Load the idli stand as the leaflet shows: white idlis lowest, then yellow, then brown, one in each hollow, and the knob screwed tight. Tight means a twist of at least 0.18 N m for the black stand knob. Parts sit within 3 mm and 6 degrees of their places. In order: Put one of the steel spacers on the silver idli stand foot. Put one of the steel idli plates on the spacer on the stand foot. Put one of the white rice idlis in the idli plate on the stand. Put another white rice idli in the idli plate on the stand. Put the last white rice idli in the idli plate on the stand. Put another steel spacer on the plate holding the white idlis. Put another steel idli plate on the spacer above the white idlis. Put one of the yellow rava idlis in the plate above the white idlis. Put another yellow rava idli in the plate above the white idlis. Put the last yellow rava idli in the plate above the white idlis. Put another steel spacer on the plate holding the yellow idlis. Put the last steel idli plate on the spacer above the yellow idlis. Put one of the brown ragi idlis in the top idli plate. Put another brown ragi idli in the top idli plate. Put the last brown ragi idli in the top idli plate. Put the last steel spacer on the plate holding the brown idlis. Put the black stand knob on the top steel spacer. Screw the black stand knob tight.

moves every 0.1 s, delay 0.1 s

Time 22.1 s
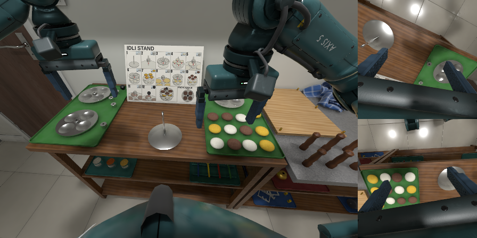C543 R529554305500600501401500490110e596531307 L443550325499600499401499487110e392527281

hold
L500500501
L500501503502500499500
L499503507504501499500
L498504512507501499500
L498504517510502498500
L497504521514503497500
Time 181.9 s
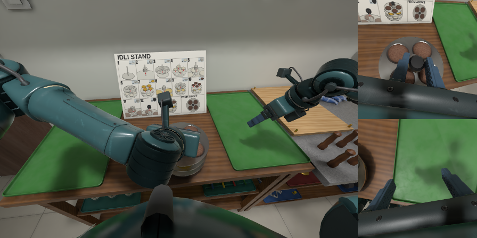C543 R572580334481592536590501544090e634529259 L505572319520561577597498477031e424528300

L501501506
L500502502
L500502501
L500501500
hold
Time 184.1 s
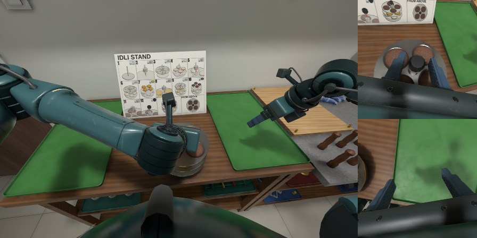C543 R572581334481592536590501544090e634529259 L506577322519565574597499476046e424529300

L499499500484500504500
L499500499484500504500
L500501499484500504500
L500501499484500504500
L499501499484500504500
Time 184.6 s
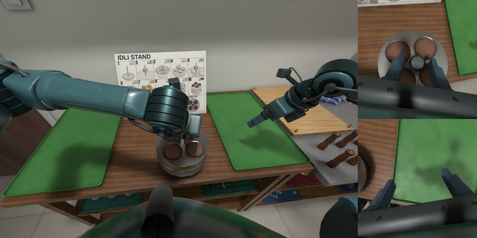C543 R572581334481592536590501544090e634529259 L505577321513585551597499477046e424528300

L499501499483500504500
L500502498483500504500
L500502497484500504500
L499501498484500504500
L499501499484500504500
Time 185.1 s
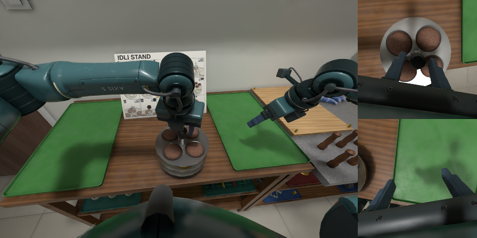C543 R572581334481592536590501544090e634529259 L505578320506598521597499477046e427529301

L500502499484500504500
L500502499485496503500
L500501500491478501500
L500500501497458501500
L500500500500448501500e502494500
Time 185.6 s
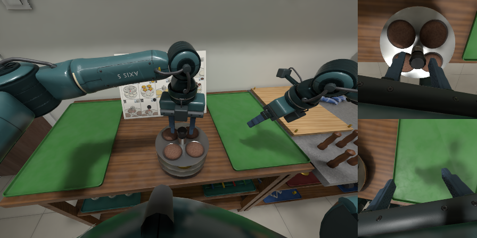C543 R572581334481592536590501544090e634529259 L505579319502600501600498501046e431530302

L500500500500447500500
L500500500500447500500
L500500500500447500500
L500500500501447500500
L500500500500451500500
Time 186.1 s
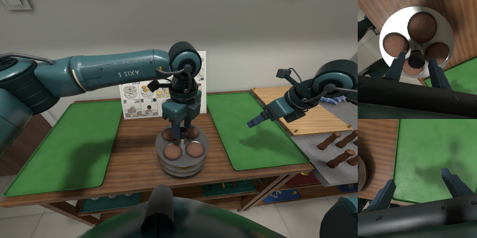C543 R572581334481592536590501544090e634529259 L504579319500600502543499590046e432528302

L500500500500469500500
hold
hold
hold
L500500500500500500472
hold
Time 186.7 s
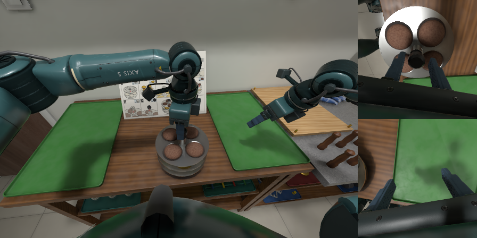C543 R572581334481592536590501544090e634529259 L504579319499600502517499599046e432527302

hold
hold
hold
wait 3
L500501502
L500502502500504500500
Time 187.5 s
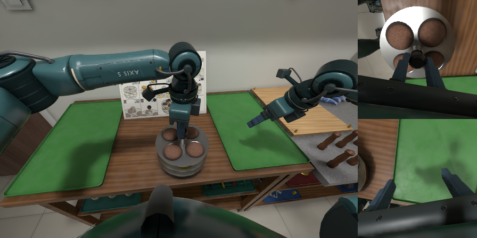C543 R572581334481592536590501544090e634529259 L504579319499600501517499599031e432527302

L500502502500523500500
L500502502500543500500
L500502501500552500500
L500502501500554500500
L500502501500554500500
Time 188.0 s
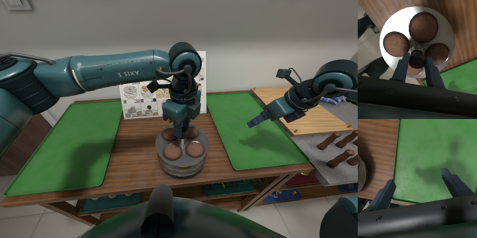C543 R572581334481592536590501544090e634530259 L504579319500600501565499576031e432528302

L500502501500554500500
L500502501500554500500
L499502501500554500500
L499502500500554500500
L499502500500554500500
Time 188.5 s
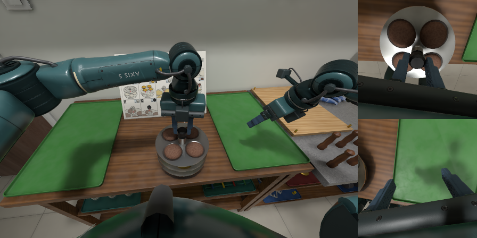C543 R572581334481592536590501544090e634530259 L505579319501600501597499474031e432530302

L499502500500554500500
L499502501500554500500
L499502501500554500500
L499502501500554500500
L499502501500554500500
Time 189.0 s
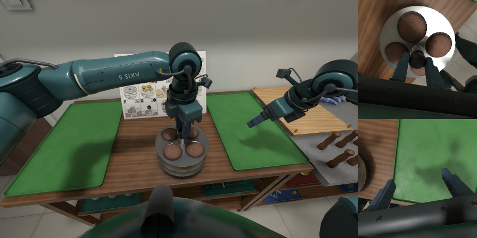C543 R572581334481592536590501544090e634530259 L505579319501600499538499407031e432531302

L498502501500554500500
L498502501500554500500
L498502502500555500500
L498502502500554500500
L499502502500553500500
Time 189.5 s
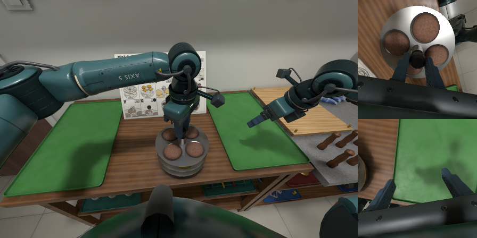C543 R572581334481592536590501544090e634530259 L505579318500600498433499426031e432532302

L499503502500554500500
L499503502501554500500
L499503502501554500500
L499502503500554500500
L499503502500554500500
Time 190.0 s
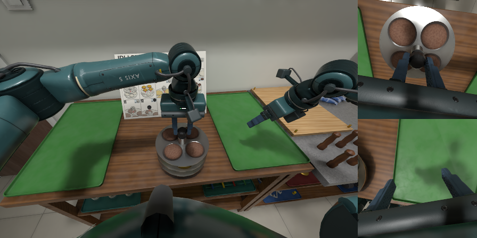C543 R572581334481592536590501544090e634530259 L504580318499600499402499519031e432533302

L499503502501554500500
L499503502501554500500
L499503502500550500500
L500503502500532500500
hold
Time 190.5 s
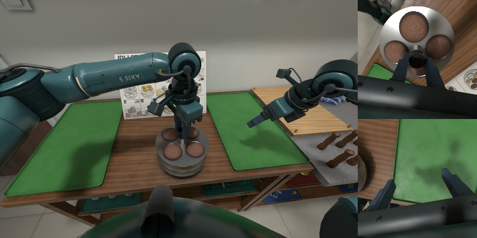C543 R572581334481592536590501544090e634530259 L504580319499600500458499591031e432533302

hold
hold
L500503501500500500515
L500503501500500500508
hold
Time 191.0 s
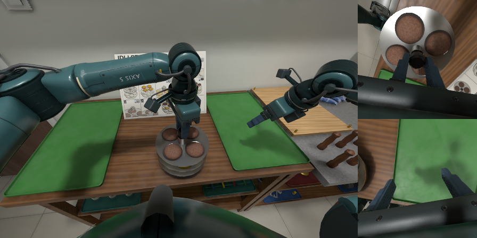C543 R572581334481592536590501544090e634530259 L504580319499600500462499593040e432533302

hold
L499499500500489500500
L500499501500468500500
L500499501501454500500
L500499500500450500500
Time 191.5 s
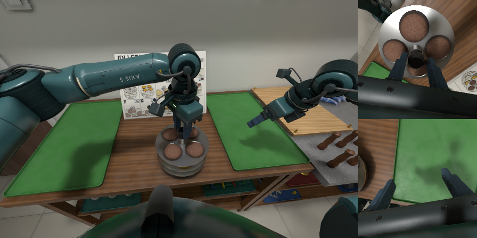C543 R572581334481592536590501544090e634529259 L504580319499600500435499576039e432533302

L500499500500449500500
L500500501500449500500
L500500500500449500500
L500500500500449500500
L500500500500449500500
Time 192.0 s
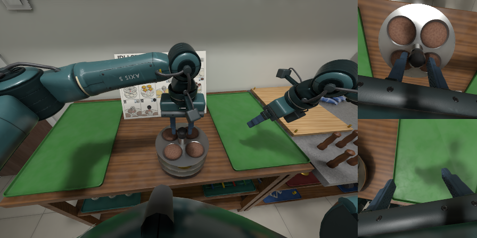C543 R572581334481592536590501544090e634529259 L504580319499600499402498479039e432532302

L500500500500449500500
L501500499500449500500
L501500499500449500500
L500500500500449500500
L500500500500449500500
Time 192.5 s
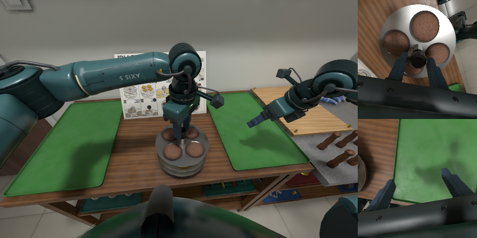C543 R572581334481592536590501544090e634529259 L505580319500600498463498407039e432531302

L500501500501449500500
L500501500501449500500
L500500500500449500500
L499499500500449500500
L500499500500450500500
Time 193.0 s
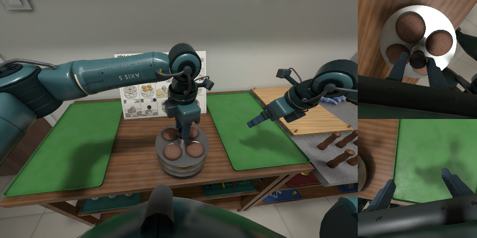C543 R572581334481592536590501544090e634529259 L505580319501600499556499417039e432530302

L500500500500450500500
L500500500500449500500
L500500500500449500500
L500500500500449500500
L500500500500449500500
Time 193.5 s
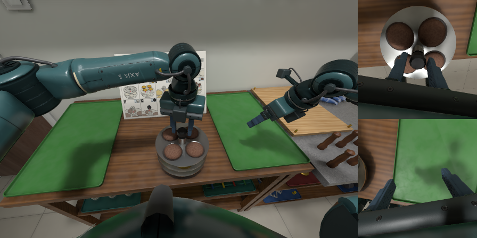C543 R572581334481592536590501544090e634529259 L505580319501600501599499490039e432529302

L500500500500449500500
L500500500500449500500
L500500500500449500500
L500500500500449500500
L500500500500449500500
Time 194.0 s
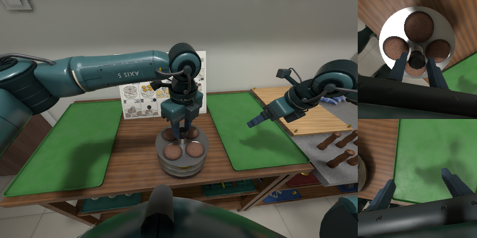C543 R572581334481592536590501544090e634529259 L504580319500600501556499583039e431528302

L500500500500449500500
L500500500500461500500
L500500500500482500500
L500500500500496500500
hold
